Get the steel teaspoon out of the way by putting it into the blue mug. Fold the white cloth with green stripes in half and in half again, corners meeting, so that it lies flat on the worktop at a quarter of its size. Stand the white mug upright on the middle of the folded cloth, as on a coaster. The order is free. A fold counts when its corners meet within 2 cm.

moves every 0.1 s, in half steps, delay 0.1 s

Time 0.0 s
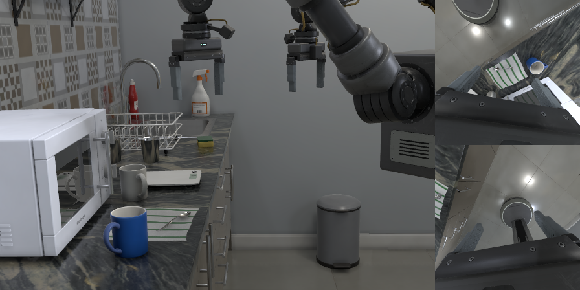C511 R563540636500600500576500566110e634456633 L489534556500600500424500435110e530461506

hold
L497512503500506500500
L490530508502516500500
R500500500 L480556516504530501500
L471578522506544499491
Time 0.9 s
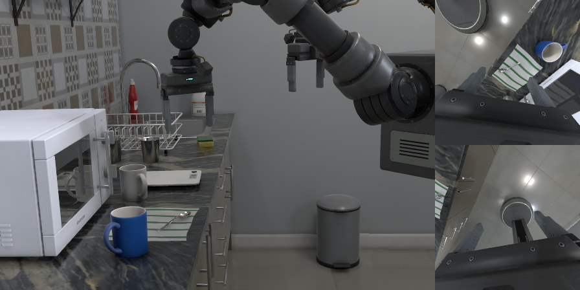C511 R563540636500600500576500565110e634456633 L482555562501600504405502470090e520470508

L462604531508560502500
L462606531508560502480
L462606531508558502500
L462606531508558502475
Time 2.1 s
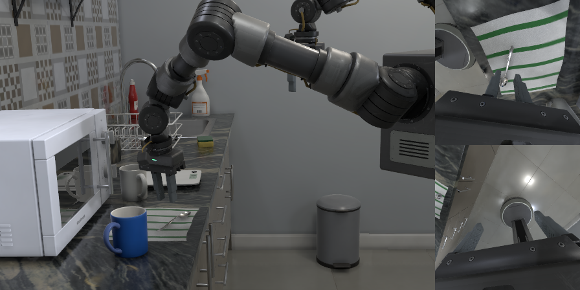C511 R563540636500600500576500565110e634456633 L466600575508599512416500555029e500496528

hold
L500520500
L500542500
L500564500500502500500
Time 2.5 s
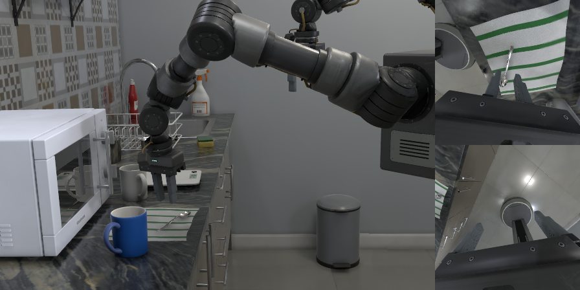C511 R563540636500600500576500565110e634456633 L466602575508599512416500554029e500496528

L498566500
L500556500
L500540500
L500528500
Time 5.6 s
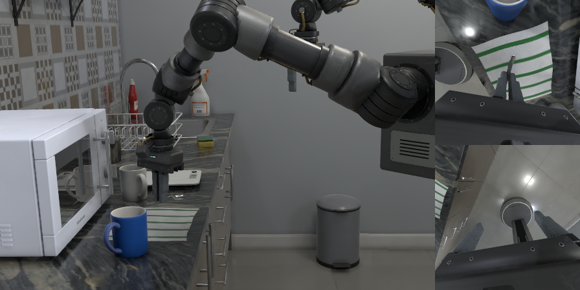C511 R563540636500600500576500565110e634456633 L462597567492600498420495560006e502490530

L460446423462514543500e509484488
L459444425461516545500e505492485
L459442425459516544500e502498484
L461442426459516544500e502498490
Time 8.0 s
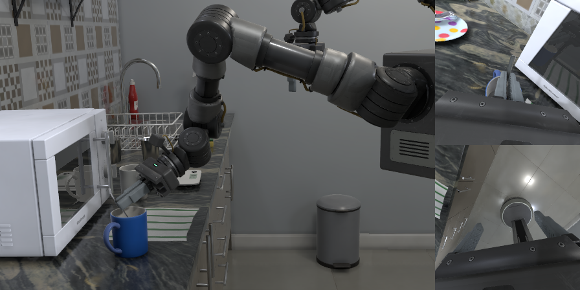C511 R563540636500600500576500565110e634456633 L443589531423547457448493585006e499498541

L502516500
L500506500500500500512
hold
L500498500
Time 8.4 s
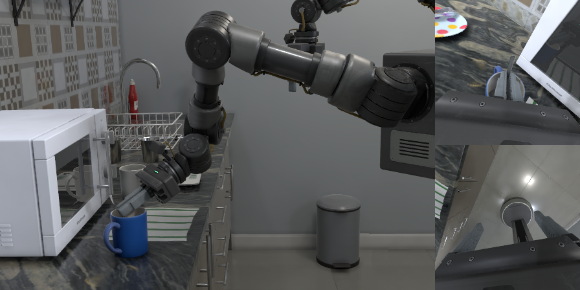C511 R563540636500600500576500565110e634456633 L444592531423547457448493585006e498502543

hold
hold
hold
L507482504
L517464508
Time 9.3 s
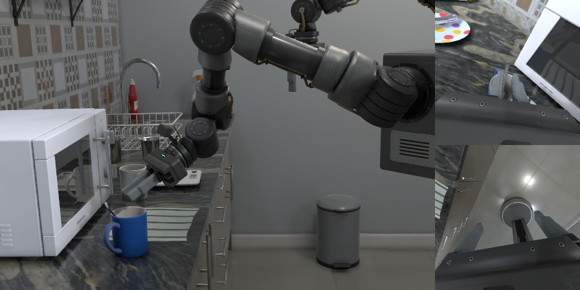C511 R563540636500600500576500565110e634456633 L449582533424549457448493585018e502494542

L597456505514508466500
L606462503516508463500
L602466504515508462500
L593470504514506464500
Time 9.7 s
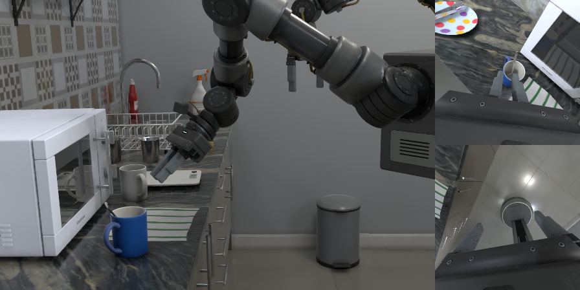C511 R563540636500600500576500565110e634456633 L467574534434567466451496587018e509479527

L573476504510506472500
L553484502509504479500
L528494502
hold
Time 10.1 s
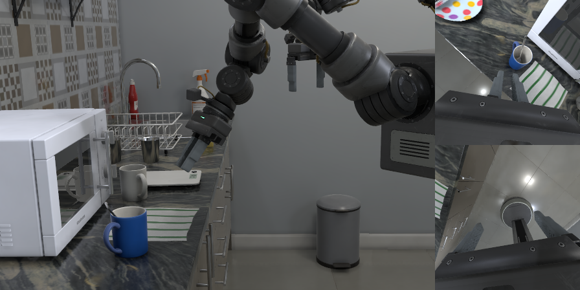C511 R563540636500600500576500565110e634456633 L480570535445579474454498589018e516472512

hold
hold
hold
L500498498
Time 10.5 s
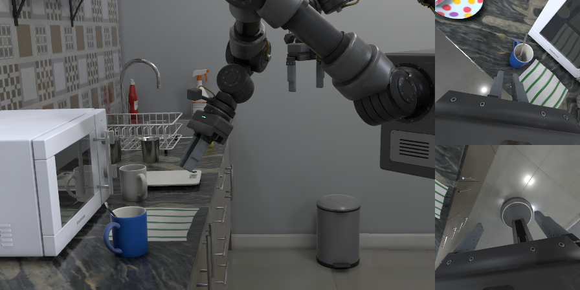C511 R563540636500600500576500565110e634456633 L480570535446580474454498589018e517472511

hold
L499496496502498500500
L498496491504496501500
L495494487506494501500e509498479
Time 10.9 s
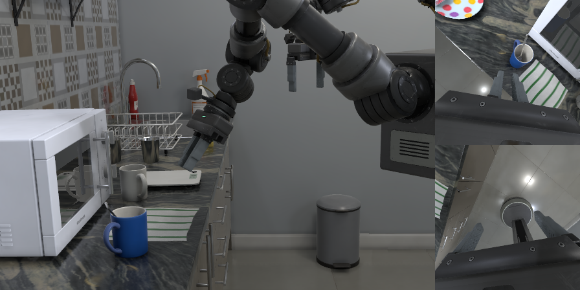C511 R563540636500600500576500565110e634456633 L480570535446580474453497588018e517472510

L494494482506494501500e512498474
L494494480508492502500e513500468
L495492476510492502500e513504458
L493492474512490503500e513506452
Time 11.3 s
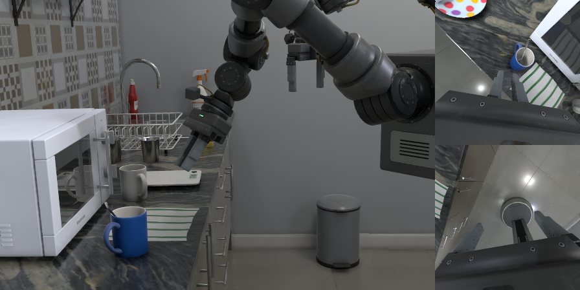C511 R563540636500600500576500565110e634456633 L479569531446581475450493586018e519472505

L492494472514488503500e516508448
L492498470516488503500e516512444
L492498470516488503500e518516438
L492502470518488502500e518522436
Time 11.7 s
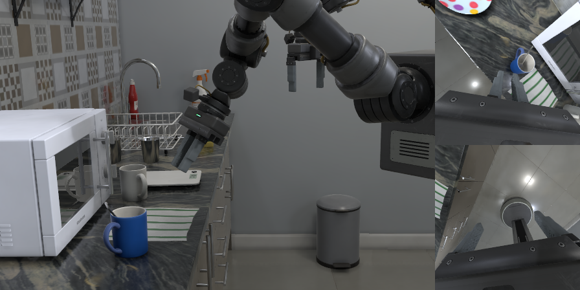C511 R563540636500600500576500565110e634456633 L477568526446582479444484581018e522473495

L494506470518486500500
L496510472520486500500
L497514477522488501500
L496520483525488499500
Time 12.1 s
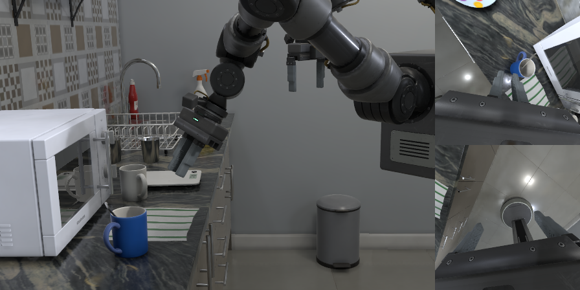C511 R563540636500600500576500565110e634456633 L476569521448584484438475574018e525478483

L497524487527488500500
L497528495527490498500
L497530503527492498500e511564439
L497532514528494496500e504574446
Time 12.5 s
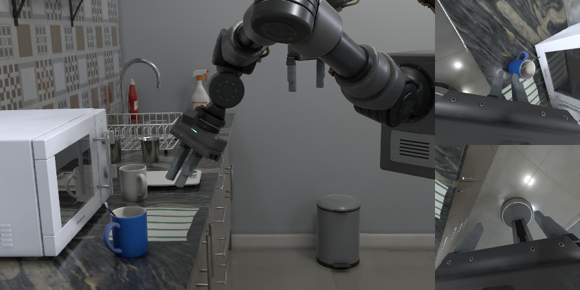C511 R563540636500600500576500565110e634456633 L476574519449586496432463563018e528488470

L497534524530496496500e500582453
L496536536530498496500e496580462
L495536548529500498500e492580470
L495532558527502498500e484580482
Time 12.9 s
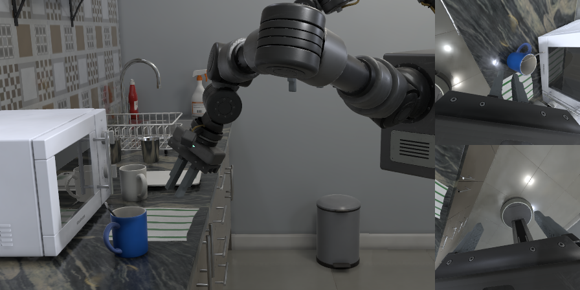C511 R563540636500600500576500565110e634456633 L475580523451587512430453553018e529502461

L495526569527506498500e482578488
L495520577527508498500e478576497
L494514585527510500500e474574507
L496508593525512499500e467564517
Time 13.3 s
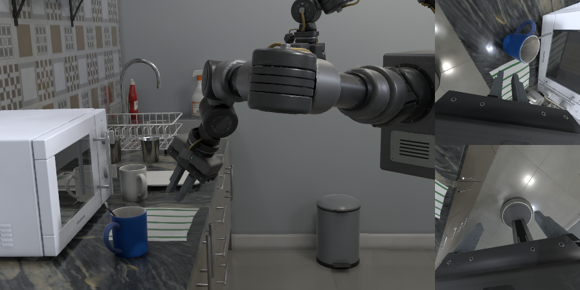C511 R563540636500600500576500565110e634456633 L474585536453584529431445547018e525517459

L499504598522514501500e464558525
L505502597519516498500e458552534
L513502597513520497500e458540540
L522504593507522495500e454528549
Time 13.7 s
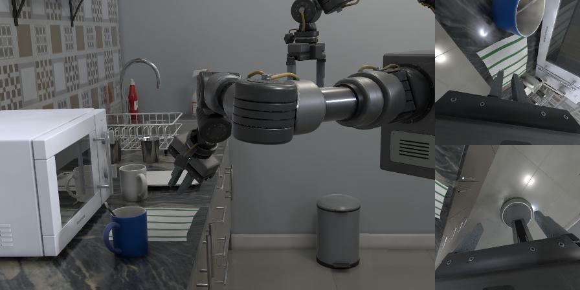C511 R563540636500600500576500565110e634456633 L474586554457579544435439545018e519529463

L530508585501526494500
L537510574496528491500
Re500498500 L539510564490530490500e458498558
L541510554486528491500e460488559
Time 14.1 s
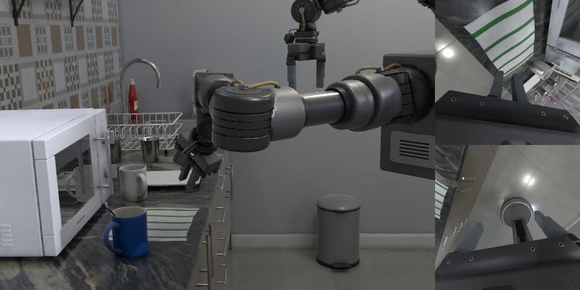C511 R563540636500600500576500565110e634457633 L479588570469581550440442556018e510533473

Re502498500 L539506546483530494500e462470561
L537500537479530495500e466462562
L526496520478524497500e475460550
L520490511478522499500e479456549
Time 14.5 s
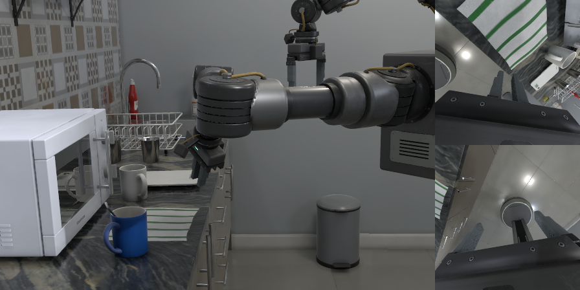C511 R563540636500600500576500565110e634456633 L486589578481587546450452572018e503529484

L514486501477518501500e484450544
L508482493477516503500e489446539
L503480486476512505500e494444536
L498478479476510505500e499442531
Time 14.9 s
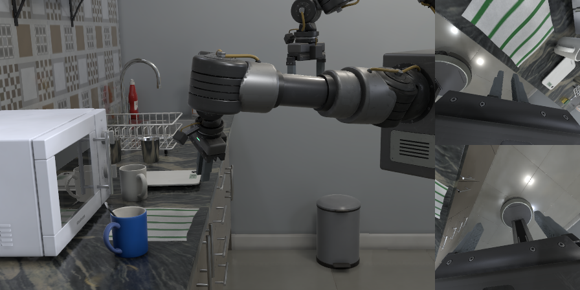C511 R563540636500600500576500565110e634456633 L488586578485593534459463583018e500520493

L496478472476508505500e504438530
L493478466474506505500e507440526
L493480459474502505500e509442525
L494482454473500502500e510446521
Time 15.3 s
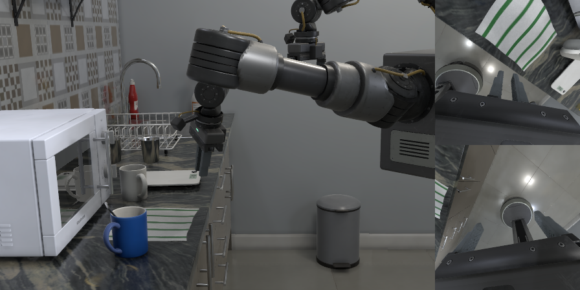C511 R563540636500600500576500565110e634456633 L488582572483596520465475590018e501509498

L494484452475498503500e511450517
L494488452475498503500e511456515
L494490454479498503500e511462513
L495490458481498502500e512466511
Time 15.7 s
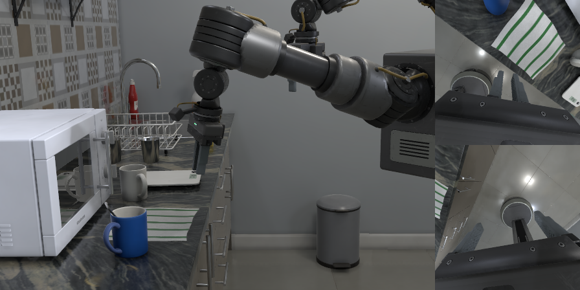C511 R563540636500600500576500565110e634456633 L486580563481598504464489593018e503500501

L496490462484496500500e510470510
L497492469486496499500e508476510
L499492477490496500500
L499496485494498501500
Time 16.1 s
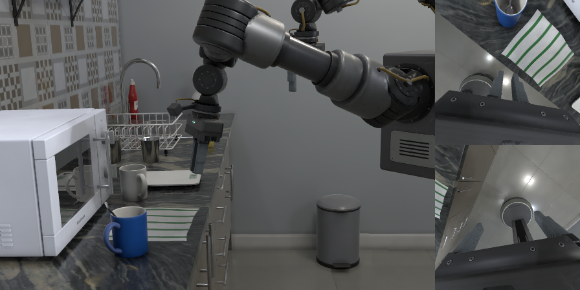C511 R563540636500600500576500565110e634456633 L485578556481598494462498593018e505495503

hold
L500498498
hold
hold
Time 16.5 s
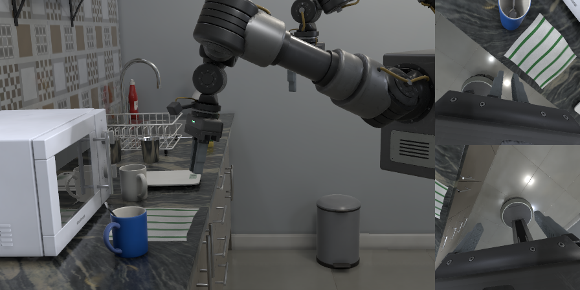C511 R563540636500600500576500565110e634456633 L485577555481598492462500592018e505494503

hold
L493520496
L483544494
L470578489
L462596487
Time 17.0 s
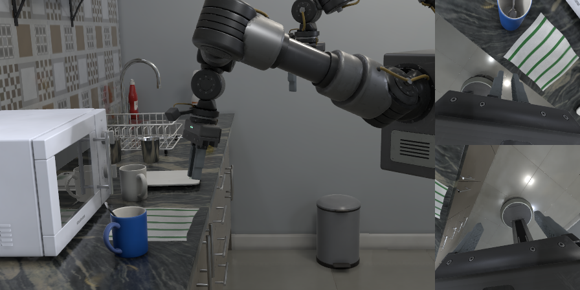C511 R563540636500600500576500565110e634456633 L484582554481598492462500592018e504496503

L458606485e475568501
L460600485e476578497
L470580487e481574492
L480556489e488560489
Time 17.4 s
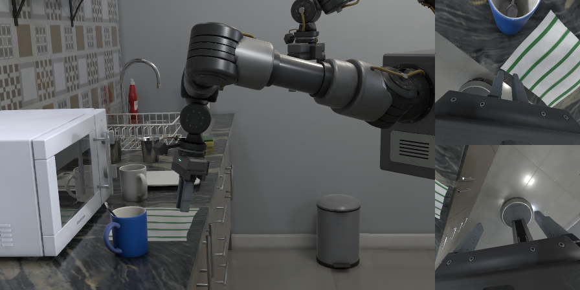C511 R563540636500600500576500565110e634456633 L476601552481598492462500592018e499508503

L489530493
hold
hold
hold
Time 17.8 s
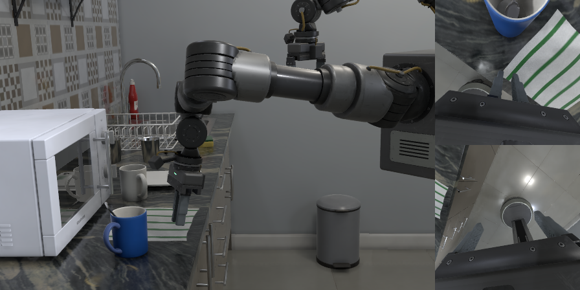C511 R563540636500600500576500565110e634456633 L474607551481598492462500592018e498515502

hold
L500514502
L500530502
L500540500500502500500e493532503
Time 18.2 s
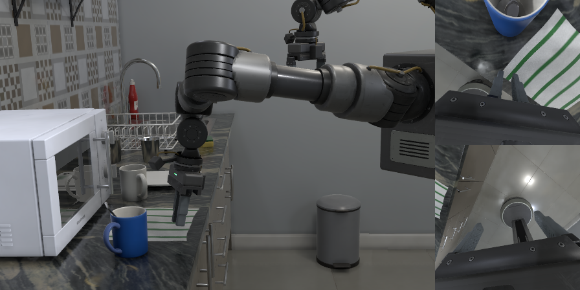C511 R563540636500600500576500565110e634456633 L474608551481598492462500592018e498516502

L500538500
L500530498
L500520500
L500514500e498518498
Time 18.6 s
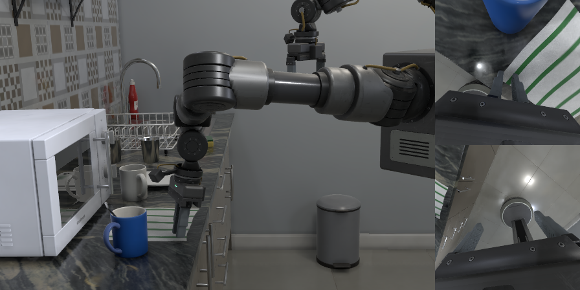C511 R563540636500600500576500565110e634456633 L474615551481598492463500593018e497520503

L500514500e498522498
L500510500
L500504500
hold
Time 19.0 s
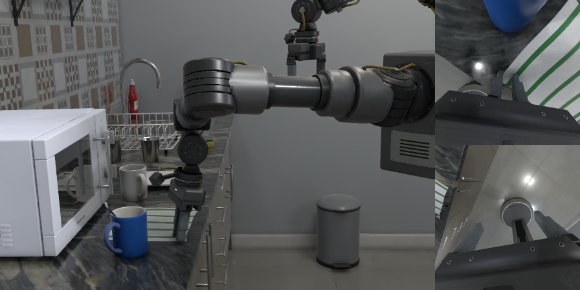C511 R563540636500600500576500565110e634456633 L474617551481598493462500593018e496523503

hold
L500504500500500500493
hold
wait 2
L500504500498500500496
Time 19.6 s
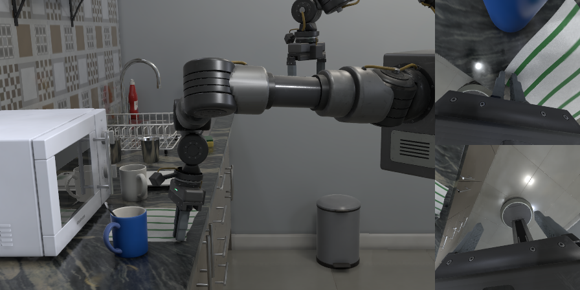C511 R563540636500600500576500565110e634456633 L474617551481598493462500593012e496523503

hold
hold
hold
L500504498500500500495
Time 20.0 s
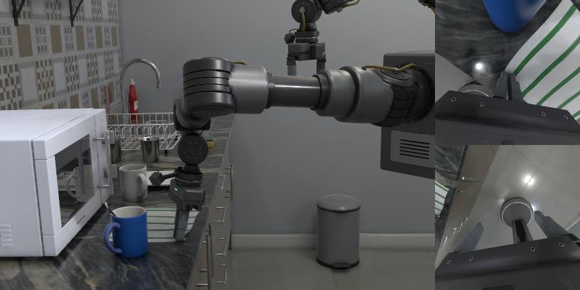C511 R563540636500600500576500565110e634456633 L474617551481598492462500593006e496523503

hold
hold
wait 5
L499494504
L498484508
